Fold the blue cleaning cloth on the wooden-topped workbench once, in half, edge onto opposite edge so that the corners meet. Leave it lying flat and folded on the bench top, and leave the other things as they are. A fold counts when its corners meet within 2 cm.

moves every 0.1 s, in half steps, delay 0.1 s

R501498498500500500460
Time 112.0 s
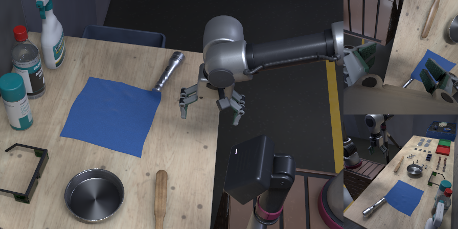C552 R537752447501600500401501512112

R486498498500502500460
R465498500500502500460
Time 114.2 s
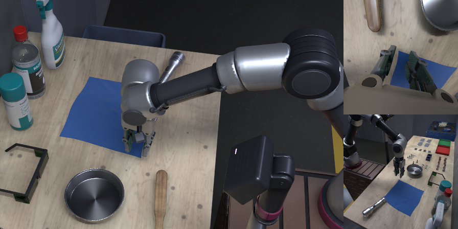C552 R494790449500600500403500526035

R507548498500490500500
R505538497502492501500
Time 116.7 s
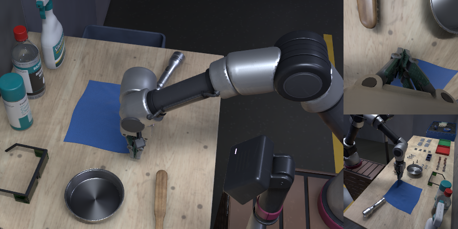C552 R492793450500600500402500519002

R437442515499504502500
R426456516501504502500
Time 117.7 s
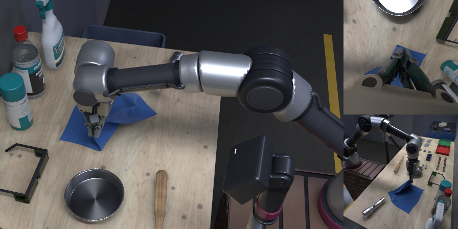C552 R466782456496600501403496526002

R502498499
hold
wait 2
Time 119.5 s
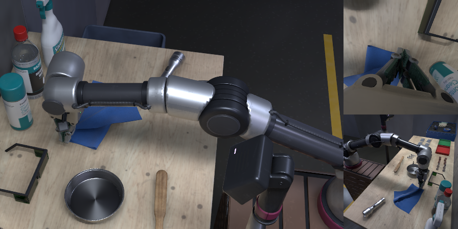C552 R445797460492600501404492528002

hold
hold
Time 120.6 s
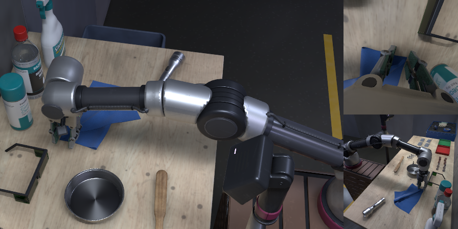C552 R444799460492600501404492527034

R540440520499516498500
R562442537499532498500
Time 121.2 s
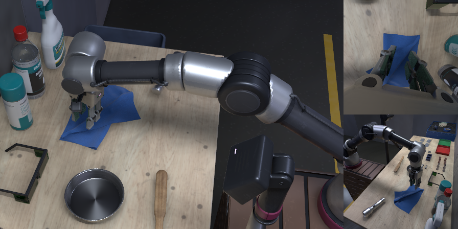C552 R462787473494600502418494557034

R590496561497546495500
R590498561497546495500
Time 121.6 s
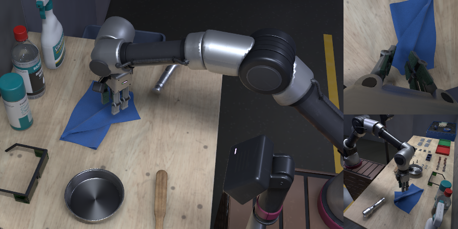C552 R481787486498600501441498581034

R548502529499526496500
R528500517501514498500
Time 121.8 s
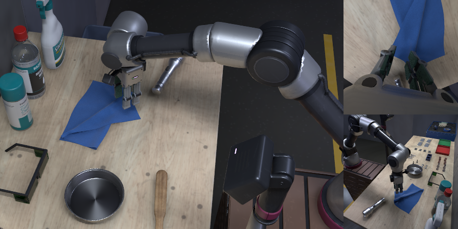C552 R487787490499600500452500588034

R515500507501506498500
hold
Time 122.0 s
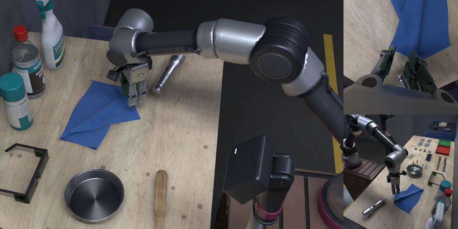C552 R489788492499600500455500589034

hold
R501496498500500500500
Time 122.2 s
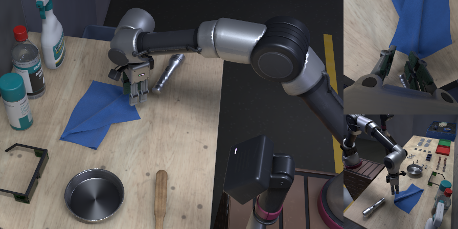C552 R490788492500600500456500590034

hold
R508504488500506500500
R516520467500516500500
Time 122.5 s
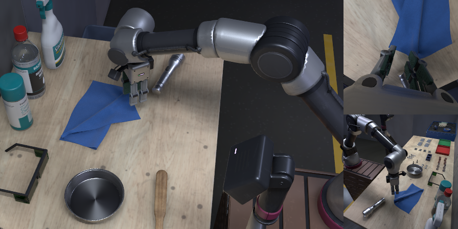C552 R490788492500600500456500590034

R521534458500524500500
R518542461500526500500
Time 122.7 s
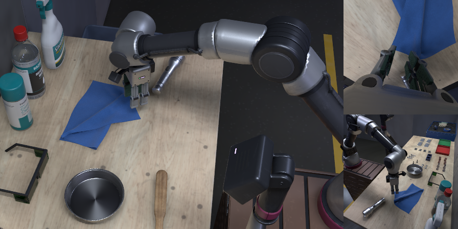C552 R491791488500600500463500593034

R514542473500522500500
R509536484
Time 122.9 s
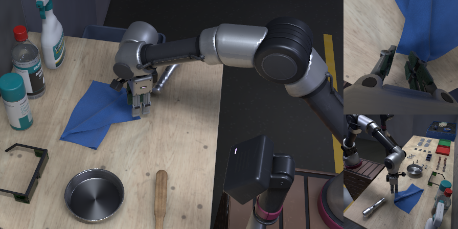C552 R493796485500600500472500596034

R505526491
R502520494
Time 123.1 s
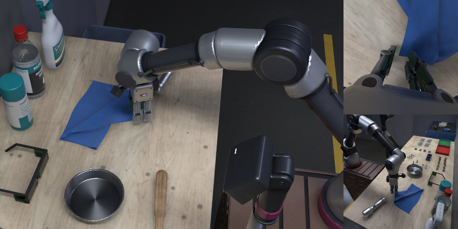C552 R494800484501600500474500597034

R501512496
hold
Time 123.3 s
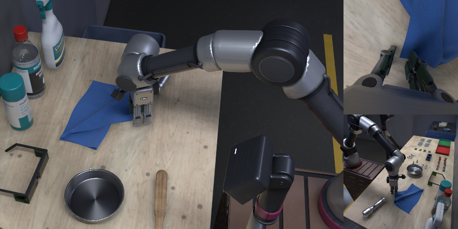C552 R494802483500600500474500597034

R502504499500500500500
hold
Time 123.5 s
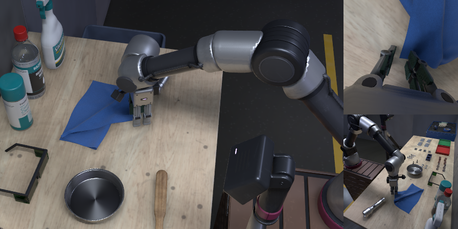C552 R494802483500600500474500597034

hold
R503502497498500499465
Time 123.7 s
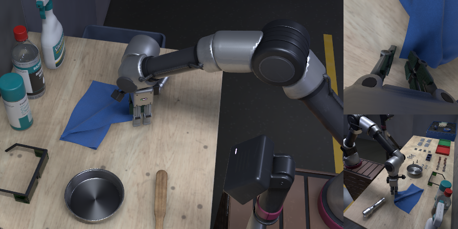C552 R494802484500600501474499597034

hold
hold
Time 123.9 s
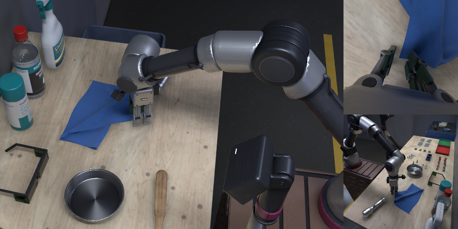C552 R494802484500600500475500597034

hold
hold
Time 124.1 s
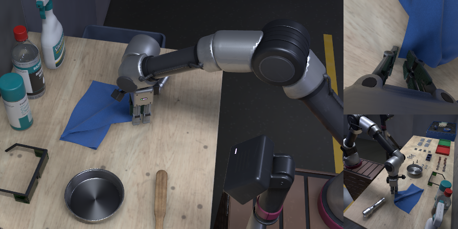C552 R494802484500600500475500597014

hold
R499486498500498500500
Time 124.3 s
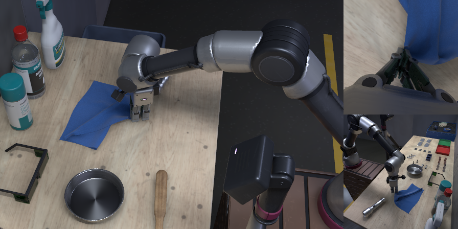C552 R494802484500600500475500597002

R492462500500496500500
R481440507502486501500
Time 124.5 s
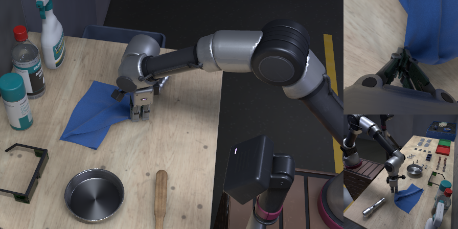C552 R493800483500600500474500596001

R470434518504472501500
R463444526506460502500
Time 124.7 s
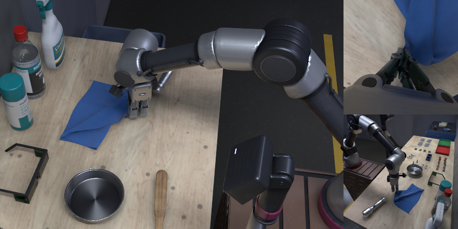C552 R491794485499600501468499595001

R462458530507454504500
R464470529507452504500
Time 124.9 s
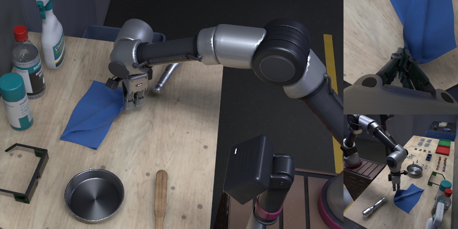C552 R486789488498600502453497588001

R466476530507452504500
R468484530507452504500
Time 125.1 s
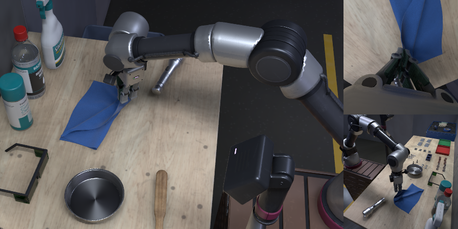C552 R483786491496600504439495579001

R470488531507452504500
R472492529507456504500
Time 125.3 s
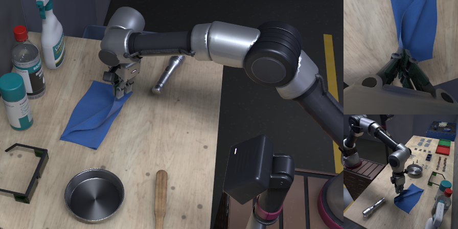C552 R479785494494600505426492567001

R476494524505464504500
R482496518503474503500
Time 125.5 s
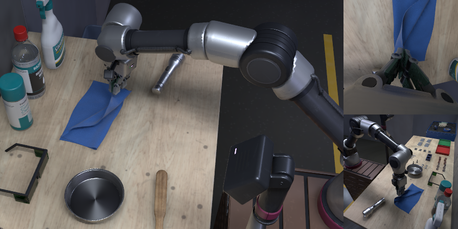C552 R476785498492600506417490554001

R489496509502484501500
R494496505502492501500
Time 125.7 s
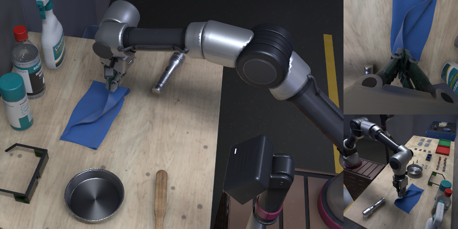C552 R474785500491599506413489547001

R500496500
hold
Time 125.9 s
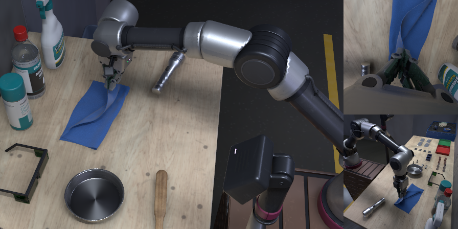C552 R473785500491599506412489545001

hold
hold
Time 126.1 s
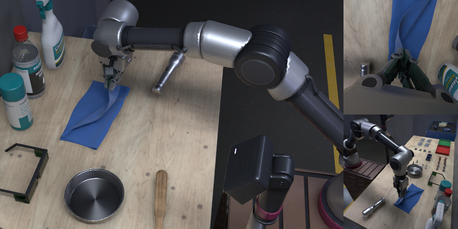C552 R474784500491599506412489545001

hold
hold
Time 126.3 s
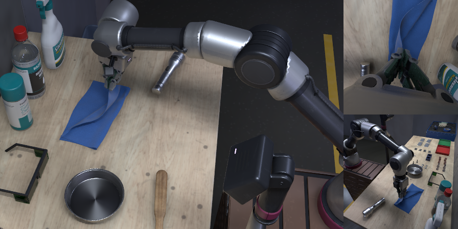C552 R474785500491599506412489545001

hold
R480502523502492501500
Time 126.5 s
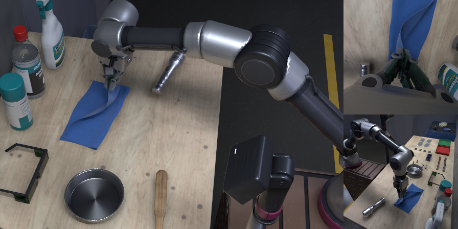C552 R474785500491599506412489545001

R458512548502482501500
R451528558500480500500
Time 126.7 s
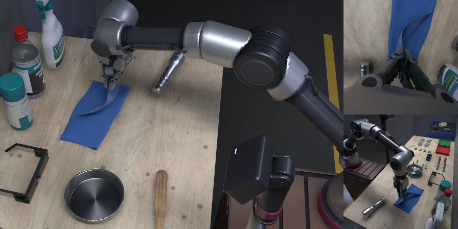C552 R471785503491599507410489542001

R458538550501482502500
R470544537501486502500
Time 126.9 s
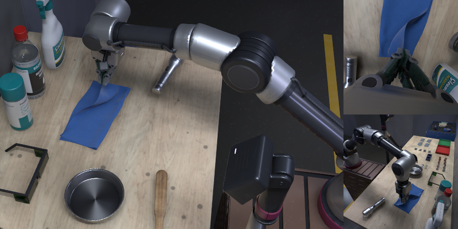C552 R467788508491599506408489537001

R480544525
R490536514502498501500
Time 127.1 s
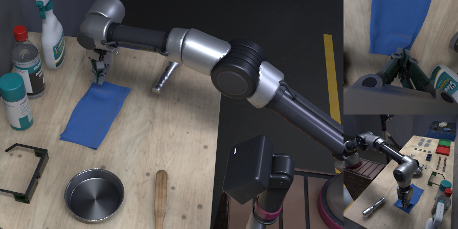C552 R463793512490599505406489532001

R494526505
R498512499
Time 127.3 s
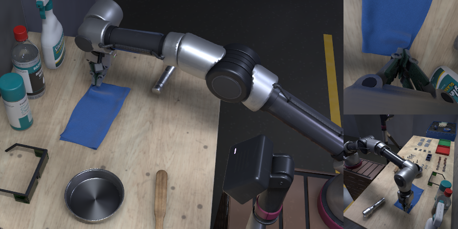C552 R462798514490599506406488531001

R501504498
hold
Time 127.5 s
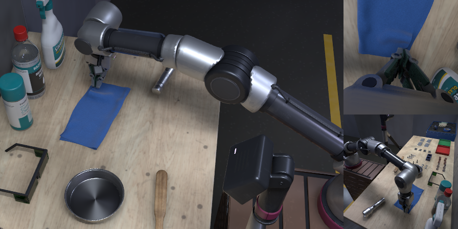C552 R461799514490599506406488531001

hold
hold
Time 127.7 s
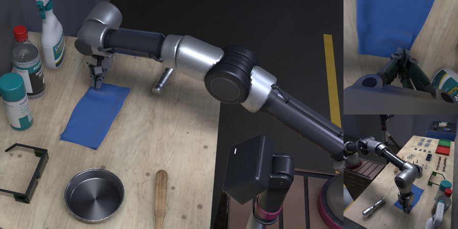C552 R461799514490599506406488531001

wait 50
R503496497500500500532
hold
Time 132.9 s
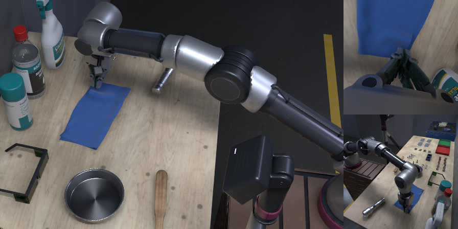C552 R461799514490599506406488531002

hold
hold
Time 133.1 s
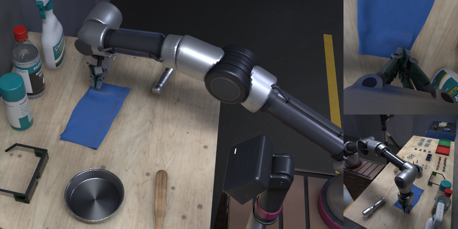C552 R462799514490599506406488531018

hold
hold
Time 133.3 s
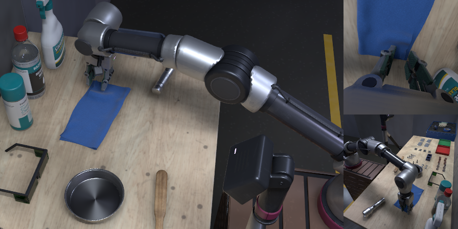C552 R462799514490599506406488531034

R501496498
R496490505501500502500
R492484514503500505500
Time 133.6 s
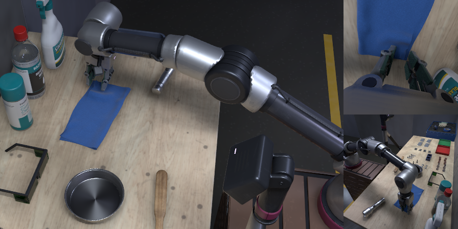C552 R461799514490599506406488531034

R484486518504500507500
R478492516505500510500
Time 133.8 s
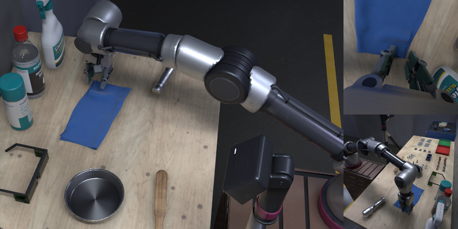C552 R460798516487599507406486531034

R478498512507500511500
R481502507505500510500
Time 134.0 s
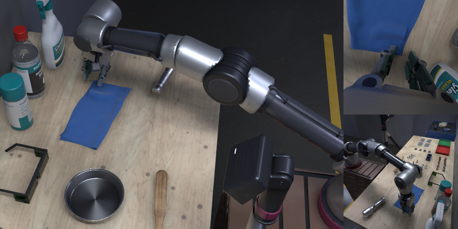C552 R457798518484598509406482530034

R487508500504500507500
R494510500504500507500
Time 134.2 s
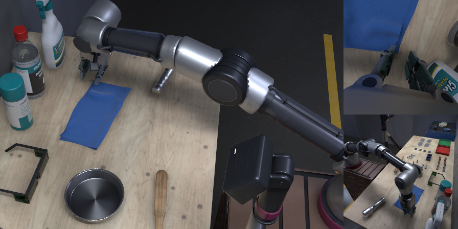C552 R455799519481598510407479530034

R499506498
hold
